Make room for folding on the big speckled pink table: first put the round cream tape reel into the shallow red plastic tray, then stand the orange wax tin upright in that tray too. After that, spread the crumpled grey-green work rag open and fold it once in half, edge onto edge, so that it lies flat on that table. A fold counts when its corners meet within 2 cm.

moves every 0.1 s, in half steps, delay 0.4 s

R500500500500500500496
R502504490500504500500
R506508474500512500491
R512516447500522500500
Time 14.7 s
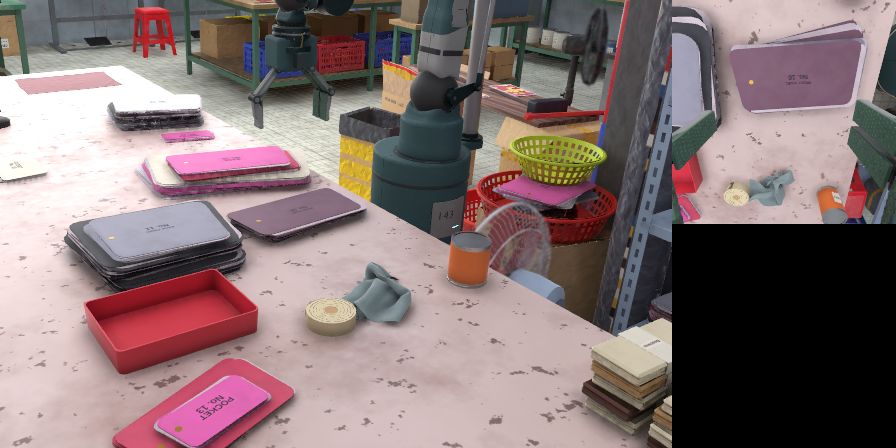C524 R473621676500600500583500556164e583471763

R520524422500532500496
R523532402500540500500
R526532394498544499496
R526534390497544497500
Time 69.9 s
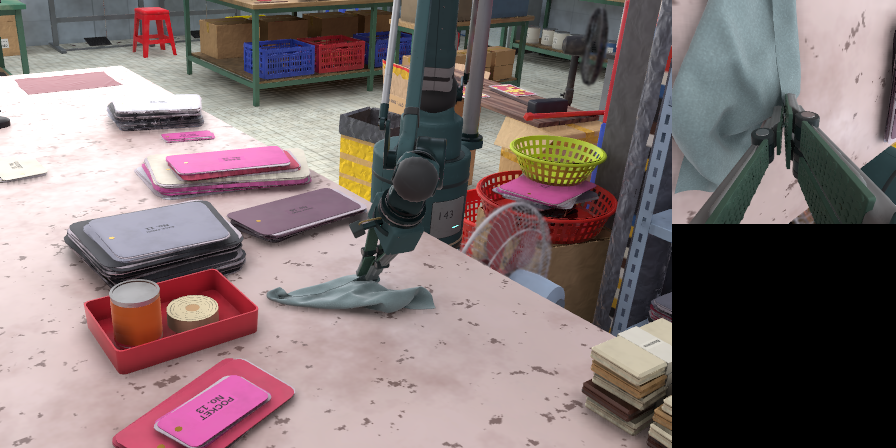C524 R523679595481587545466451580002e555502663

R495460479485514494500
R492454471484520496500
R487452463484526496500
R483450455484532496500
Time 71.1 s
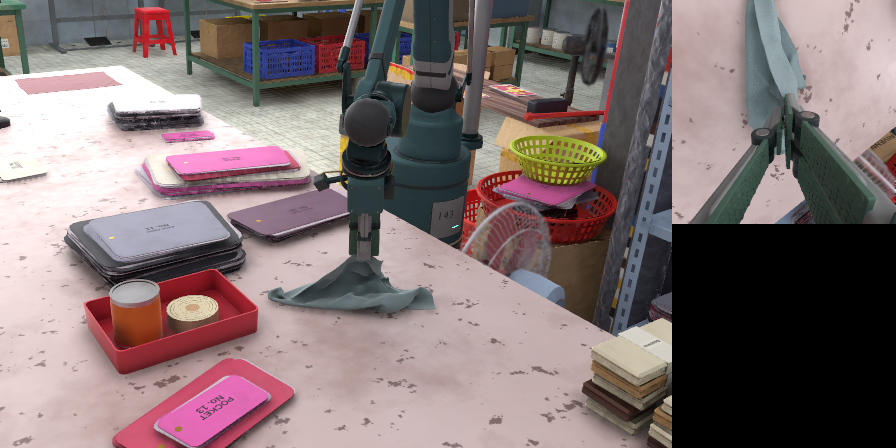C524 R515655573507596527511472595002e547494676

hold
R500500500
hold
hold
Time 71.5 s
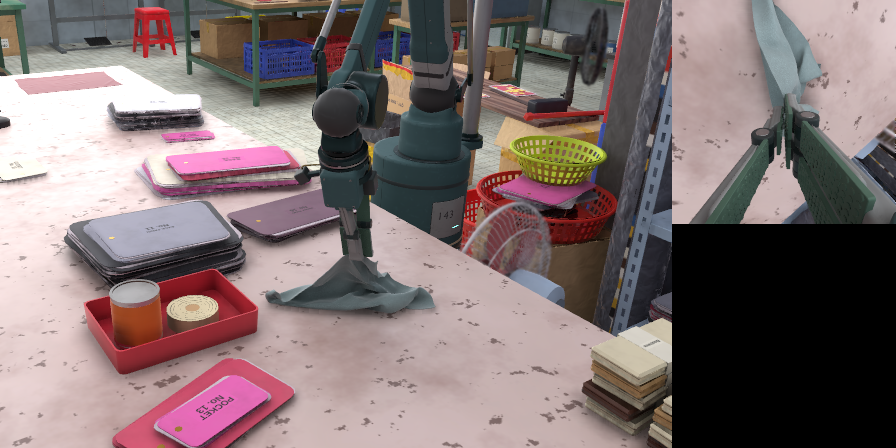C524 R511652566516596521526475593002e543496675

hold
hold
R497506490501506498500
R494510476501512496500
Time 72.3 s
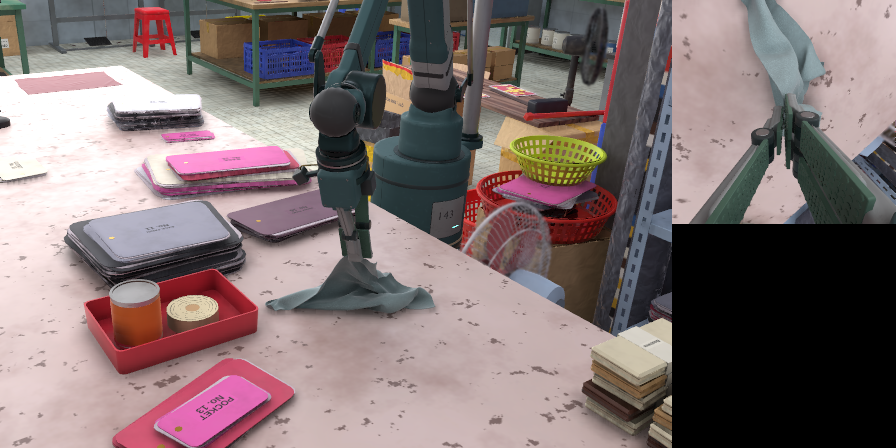C524 R511653564518596521530474592002e542497673

R483536444499528487500
R485538449501528487500
R484542453501528487500
R483544455501526487500
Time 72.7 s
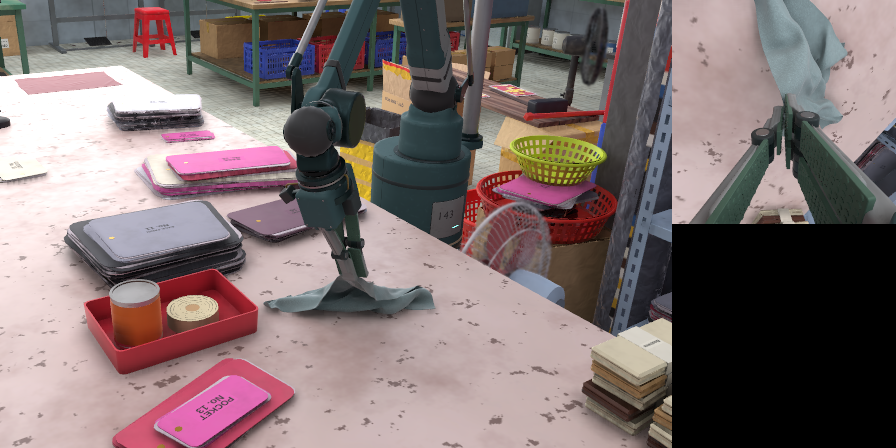C524 R507659551530594517546470584002e535507663

R484544457501524487500
R487542461501524487500
R487538467501522487500
R489532474500518489500
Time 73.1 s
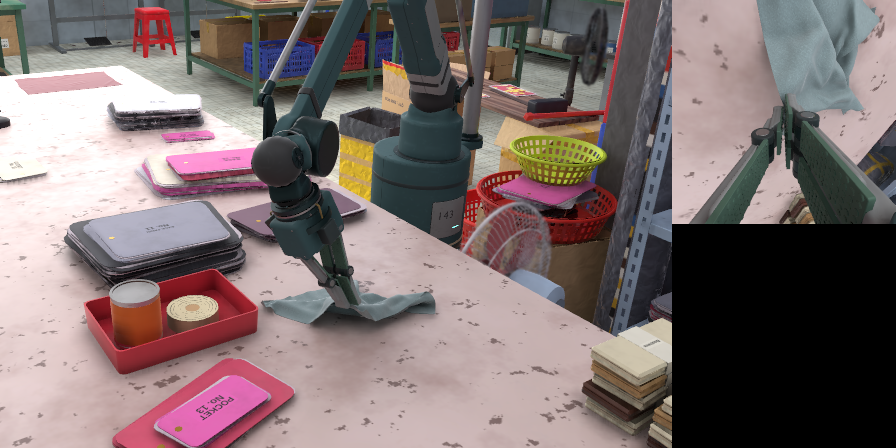C524 R504669539543590512559462571002e527518654

R491530479500516489500
R492528482502514490500
R492522488500510494500
R494512493501506496516
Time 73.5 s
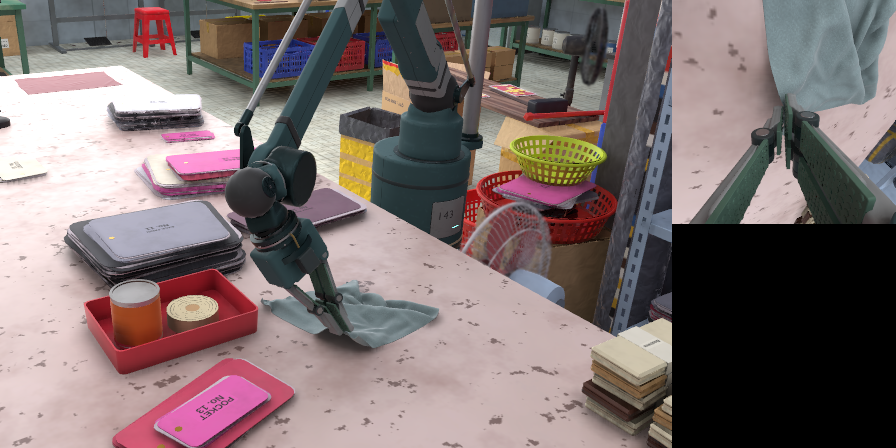C524 R501676533551586507565456563002e520528648

R497506497501504498500
hold
hold
hold
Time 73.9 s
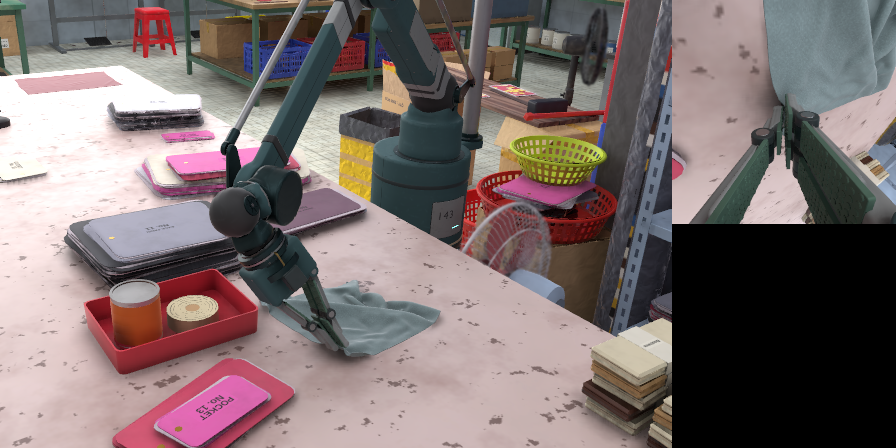C524 R500681530556582504567452557002e516533645

hold
hold
hold
R494490500
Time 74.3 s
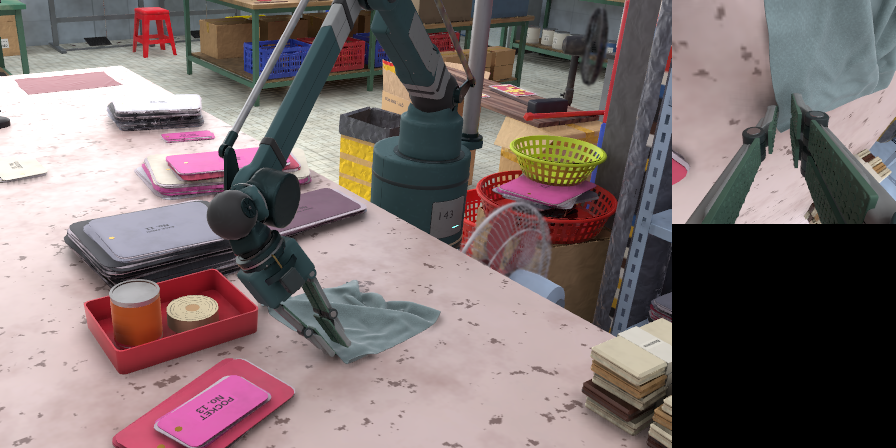C524 R500681530557582503567452556018e516534645

R486478499
R479460498
R477448499500500500507
R480438507499504502500
R492436516500506504518
R518442535503512510500
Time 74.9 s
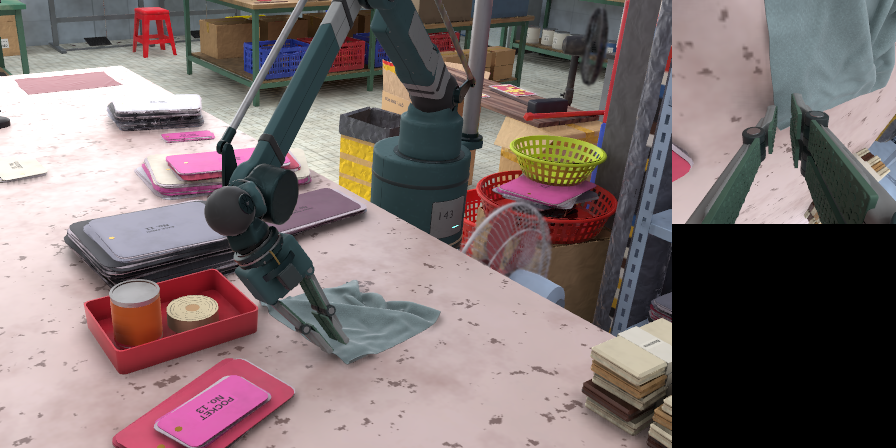C524 R498678530556582503567452556018e516532647

R542456551505518515525
R557460563505522519500
R560462566506522522500
R565458570507522520511
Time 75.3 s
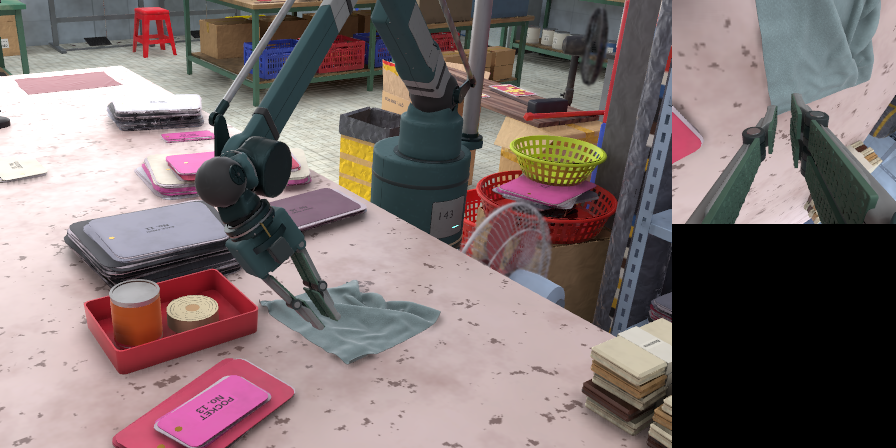C524 R496663533553585501572454552036e519521654

R565458570507522520500
R567460571509524521511
R568458574509524521500
R567456576509524521511
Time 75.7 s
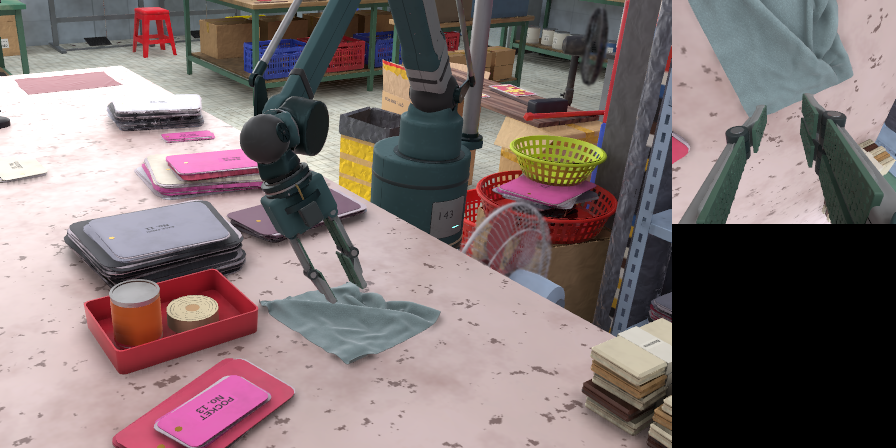C524 R507656546542591497584463539051e534501671

R571456577509524521500
R573456578508526523510
R572454580510526523500
R571456577509524521500
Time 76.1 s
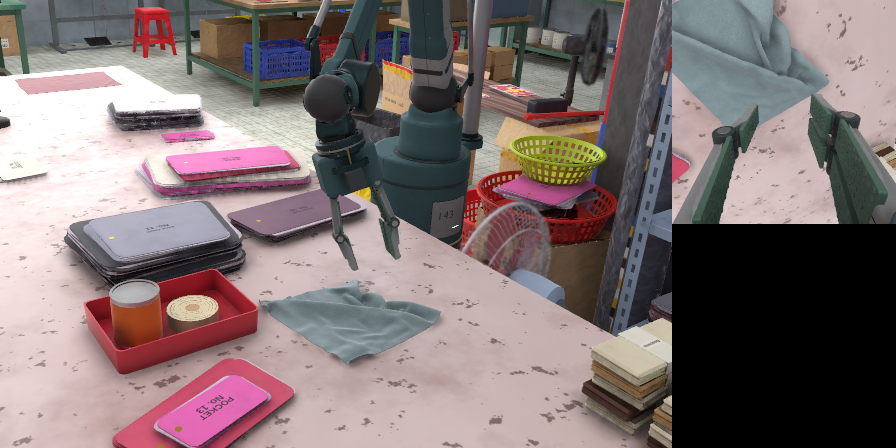C524 R524645564524597495596478518080e549485692

R558468561509520516500
R541476544506514511500
R520488521505506504500
hold
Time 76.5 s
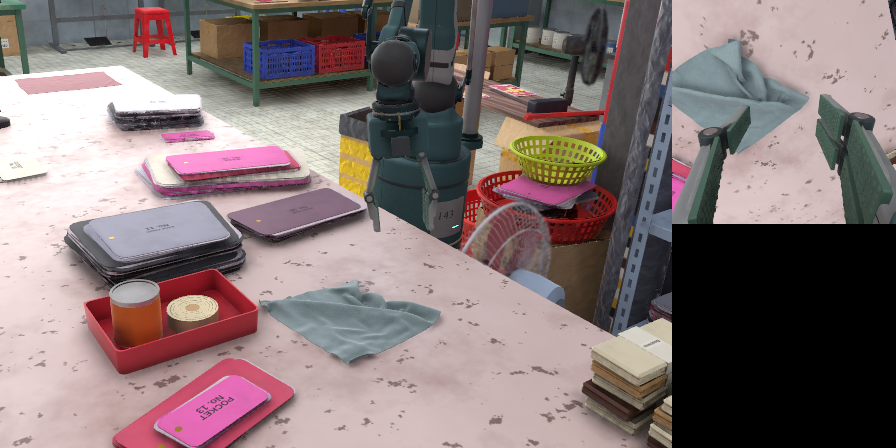C524 R538636579507600497600493499090e563476714

hold
hold
hold
hold
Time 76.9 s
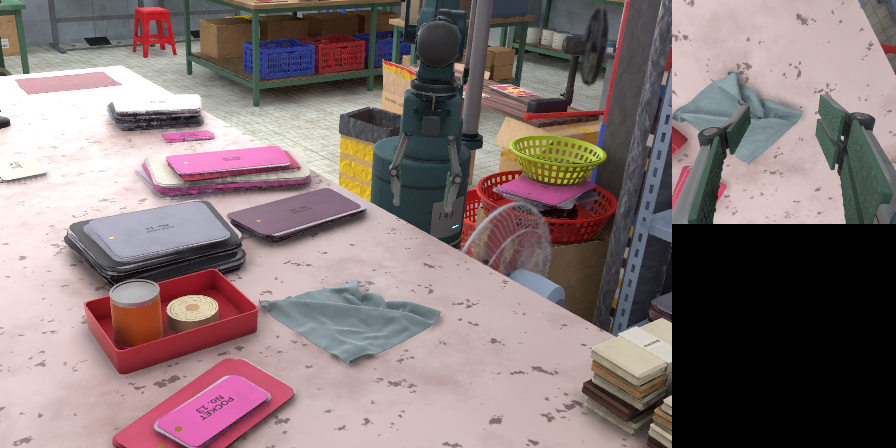C524 R545632588499600499599501490090e566474721

R492508503497510497486
R481520505495524492471
R465534512490540487500
R451546515485552483460
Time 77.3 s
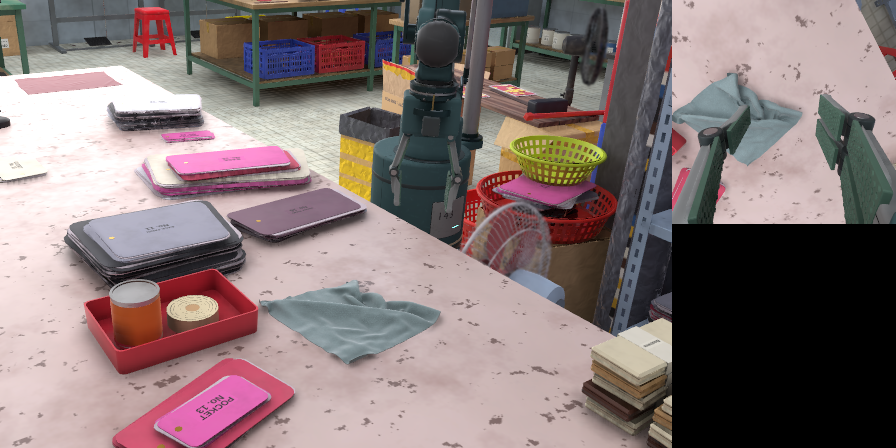C524 R545632588500600500600500490090e566474720

R443550521484562481460
R441554520483566478460
R440554522482566480476
R440554522484566481489
